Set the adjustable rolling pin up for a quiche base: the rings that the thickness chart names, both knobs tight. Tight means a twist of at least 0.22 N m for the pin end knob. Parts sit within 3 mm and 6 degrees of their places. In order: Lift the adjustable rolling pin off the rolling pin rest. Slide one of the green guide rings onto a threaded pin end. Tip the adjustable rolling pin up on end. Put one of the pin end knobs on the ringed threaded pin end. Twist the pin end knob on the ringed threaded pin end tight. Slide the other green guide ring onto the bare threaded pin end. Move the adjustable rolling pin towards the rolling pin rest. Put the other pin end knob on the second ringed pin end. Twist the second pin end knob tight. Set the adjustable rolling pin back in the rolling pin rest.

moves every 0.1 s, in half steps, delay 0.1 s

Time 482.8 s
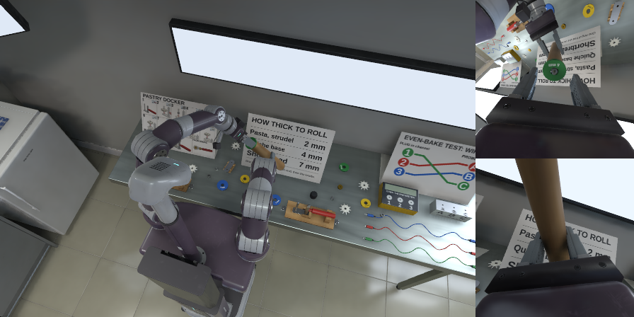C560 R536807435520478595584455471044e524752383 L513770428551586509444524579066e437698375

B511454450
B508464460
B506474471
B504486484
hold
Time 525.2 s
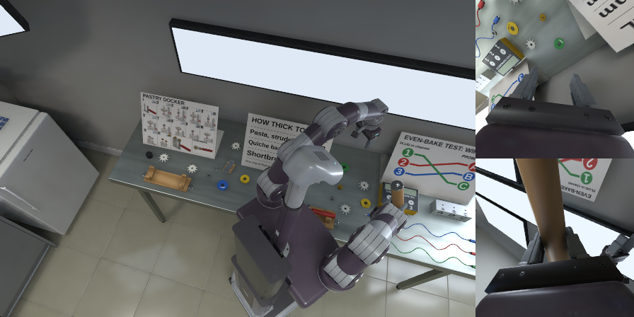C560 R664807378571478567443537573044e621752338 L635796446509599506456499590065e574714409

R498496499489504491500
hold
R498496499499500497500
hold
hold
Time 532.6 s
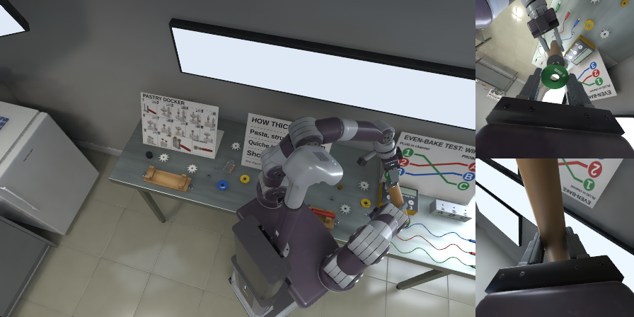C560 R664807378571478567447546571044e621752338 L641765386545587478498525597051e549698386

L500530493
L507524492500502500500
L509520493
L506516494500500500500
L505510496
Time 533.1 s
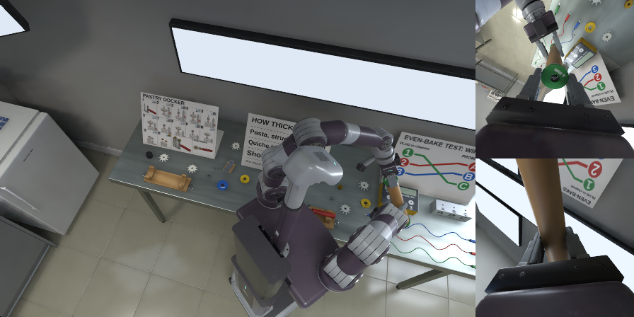C560 R664807378571478567447546571044e621752338 L643773384544587478499525597051e552699386

L502504497
L504500498
L501500498
L498500499
hold
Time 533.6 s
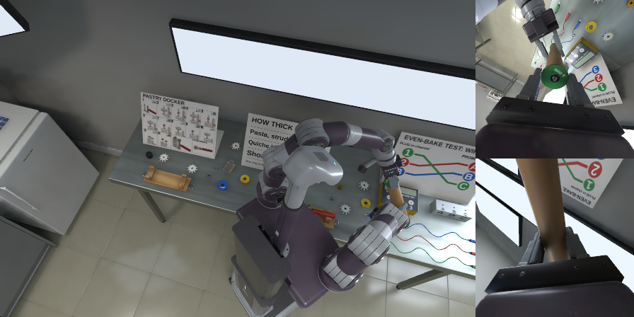C560 R664807378571478567447546571044e621752338 L644775384544587478499525597051e554700386

hold
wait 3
L498502499
L501504498
L501504498
L499502497500500500514
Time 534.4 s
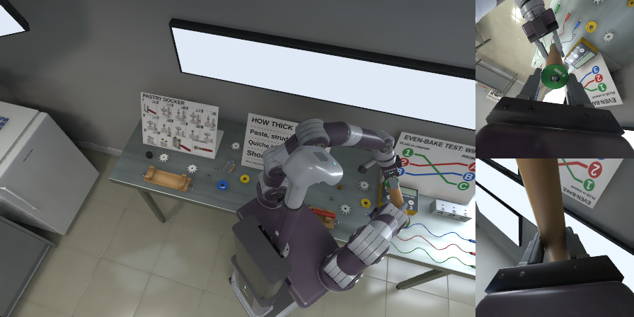C560 R664808378571478567447546571044e621752338 L644775384544587478499525597051e554700386

hold
hold
hold
L497496501
L491484504
L483472506
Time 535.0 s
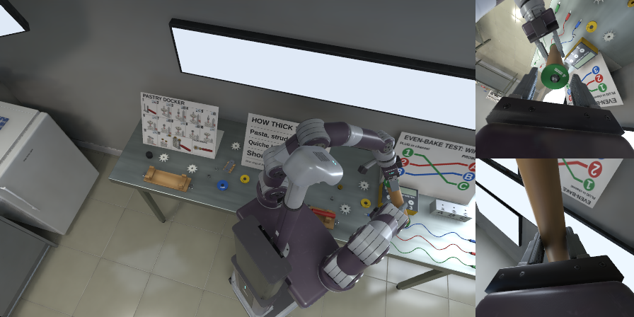C560 R664807378571478567447547571044e621752338 L644776384544587478499525597065e555700386

L481470505
L485478502
L492486502
hold
hold
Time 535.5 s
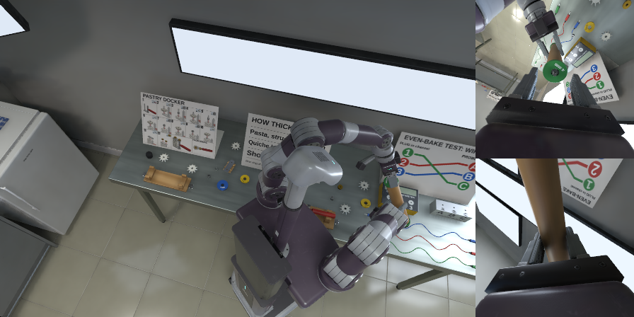C560 R664807378571478567448547571044e621752338 L641770385544587478499525597065e551699386

hold
hold
hold
B495501501
B487504502
B478507503
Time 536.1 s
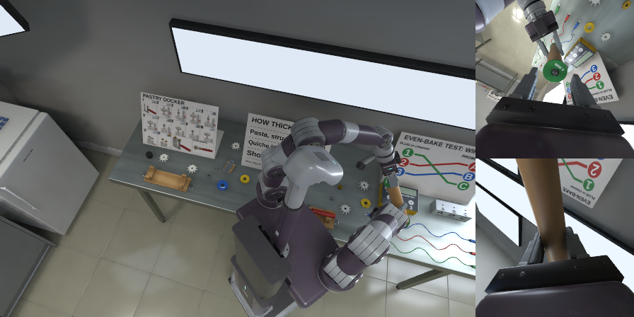C560 R664808378571478567447546571044e621752338 L641771385544587478499525597065e550699386

B469510505
B461512506
B453514507
L496498500 B446516509
B440517510
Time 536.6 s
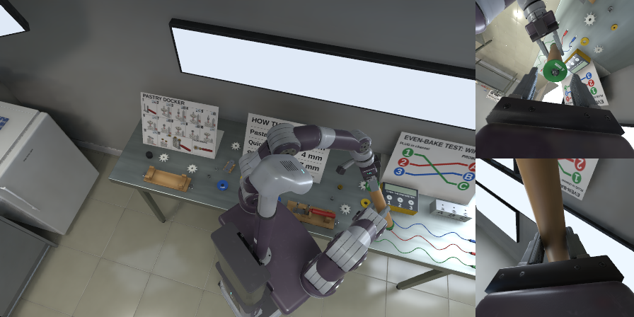C560 R643807374570478568446547570044e603752334 L620770380545587479497525597065e532699381

B436519510
B433520510
B431521511
B430520511
B431520511
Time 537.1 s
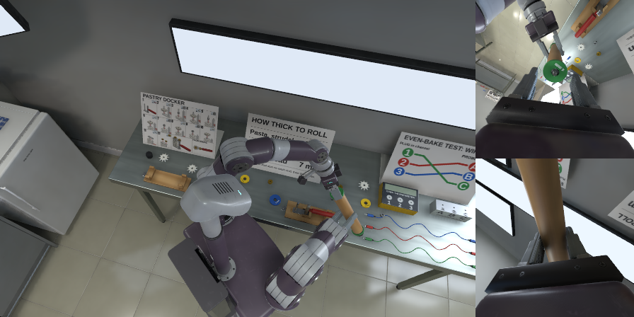C560 R607807366567478571443547568044e571752325 L584770372545587481493525597065e497699369

B434520511
B437519510
B442517509
B447516508
B454514507
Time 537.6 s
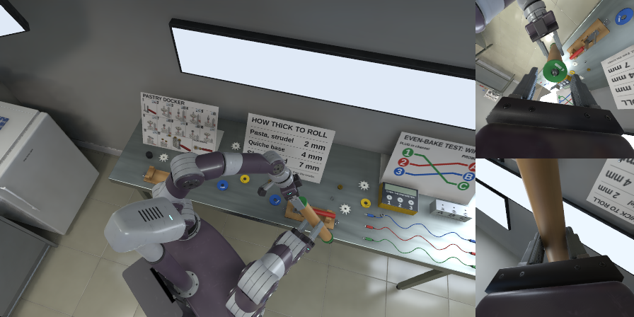C560 R573807358564478573441547566044e538752315 L550770363546587482490525596065e463699356

B462511506
B470509505
B479506503
B489503502
hold
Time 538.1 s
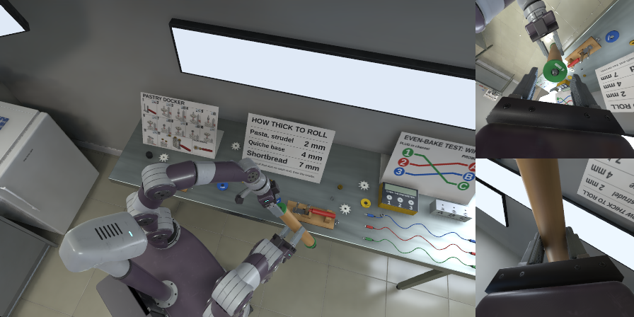C560 R557807353563478574440547565044e520752309 L533770357547587483488525596065e444699349

hold
hold
hold
hold
hold
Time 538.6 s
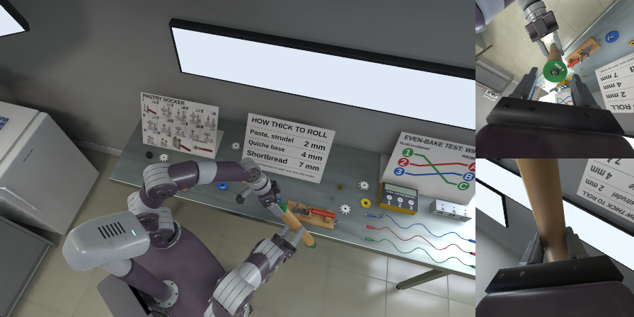C560 R557808353563478575440546565044e519752308 L534770358546587483488525596065e443699348

hold
hold
hold
B500506506
B501516518
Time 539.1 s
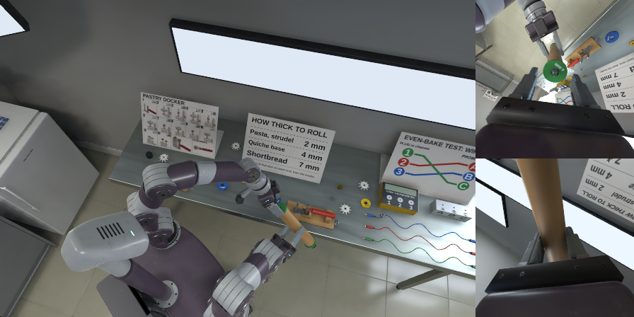C560 R557807353563478575440546565044e519752308 L534770358546587483488525596065e443699348

B502529531
B502540543
B502550553
B501557561
B501563568
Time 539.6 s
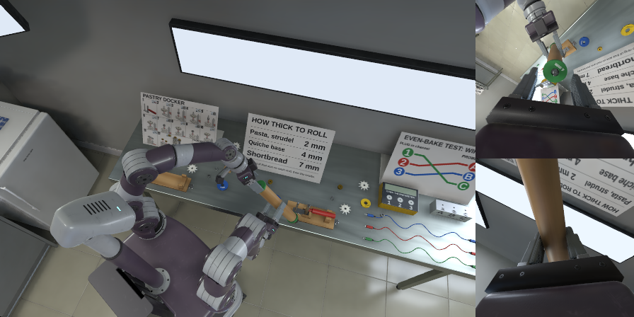C560 R536807384552478583431547555044e506752330 L512770385548587490474525593065e427699360

B501567572
B501569574
B501568573
B501565570
B501559564
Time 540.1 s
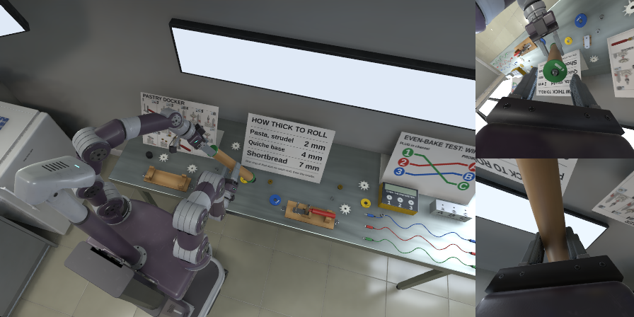C560 R486807429529478593419547536044e473752369 L463770424549587503451525583065e387699378

B501551555
B501542545
B501532534
B501520522
hold
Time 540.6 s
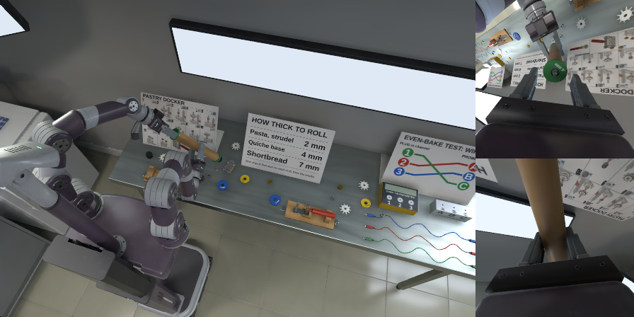C560 R447807451513478597414547522044e442752392 L425770442548587511438525574065e357699385

hold
hold
hold
hold
hold
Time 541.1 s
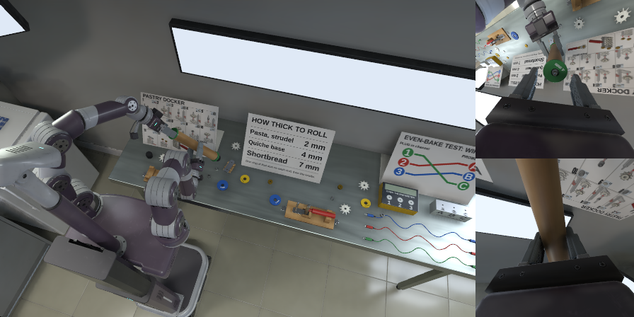C560 R447807451512478597414546521044e439752393 L426770442548587511437525574065e354699385

hold
hold
hold
hold
hold
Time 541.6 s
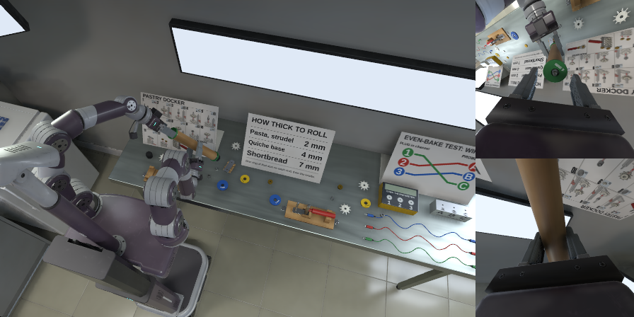C560 R447807452512478597414546521044e439752393 L425770442548587511437525574065e354699385

L494496499
L480490502500494500500
L463488511498486499495
L438512530494470499500
L417546548490456497491
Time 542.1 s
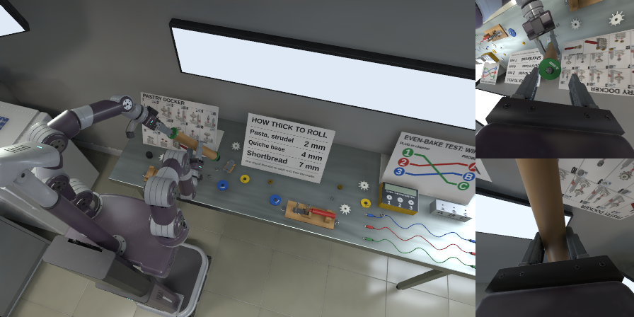C560 R447807452512478597414546521044e439752393 L420769444548587514432526569060e352698384

L411576554486448496500
L414590551484444500500
L419600545480442507500
L424606541477442512500
L427610536474442517500
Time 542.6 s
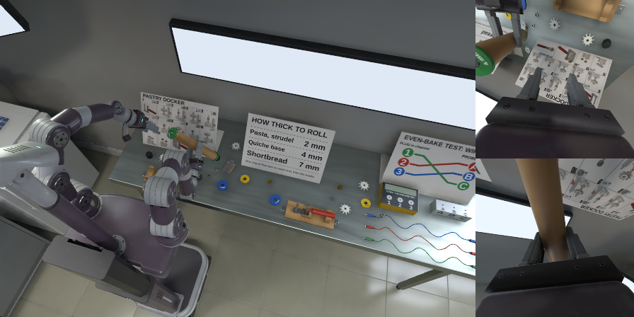C560 R447807452512478597414547521044e439752393 L398790458539590521409533526051e351701390

L431616533470444522500
L435620531471444525500
L439624528470444526500
L446624524473448526500
L451624520478452524500
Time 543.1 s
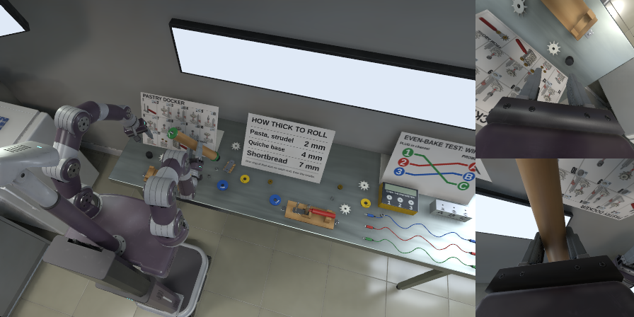C560 R447807452512478597414547521044e439752393 L382821466513599508405514471051e357713413

L457624516485456517500
L466624510491460511500
L475610506499472506500
L485592502501484503500
L493566500502492501500
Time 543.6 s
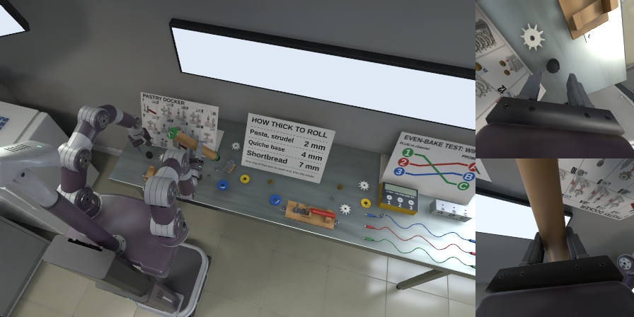C560 R447807452512478597414547521044e439752393 L373852470501600499419500441051e361735432

L498542499
L501520498503500499500
hold
hold
hold
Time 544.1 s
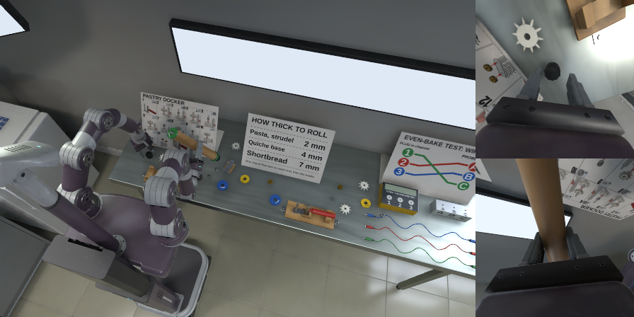C560 R447807452512478597414547521044e439752393 L373860470501600499420500439051e361743436

hold
L501510503
L503524507
L503534507
L502534504
L502526501
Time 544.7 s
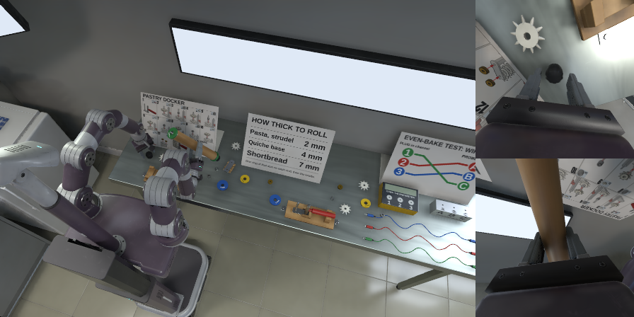C560 R447807452512478597414547521044e439752393 L373864472501600499420500440051e362747437

L501516498
hold
L499500497500500500460
L499498497500500500460
L499498497500500500461
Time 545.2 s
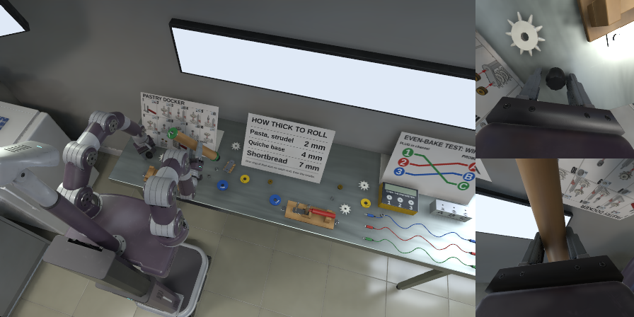C560 R447807452512478597414547521044e439752393 L373868472501600499420500440039e363751438

hold
L499494497
L499476497
L499450497500498500500
L503414495500488500500
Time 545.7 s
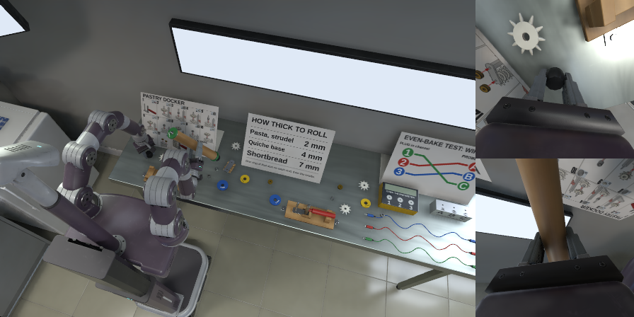C560 R447807452512478597414547521044e439752393 L373865472501600499420500439034e362749438

L511388490500474500500
L516376484501460498500
L520376482502450497500
L527376479504442489500
L535378477507438481500
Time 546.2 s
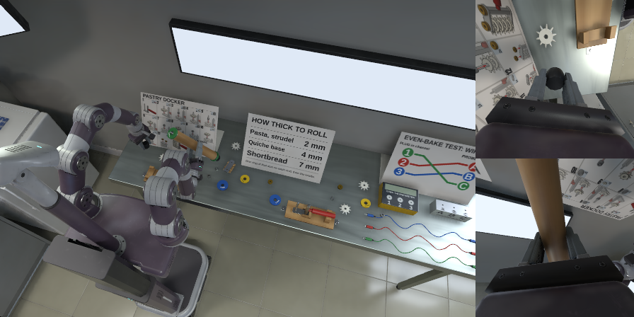C560 R447807452512478597414547521044e439752393 L376840470502600502439503421034e361728427

L539376474508436472500
L543376472508434467500
L548380471505434461500
L552384468500436458500
L552386468493438456500
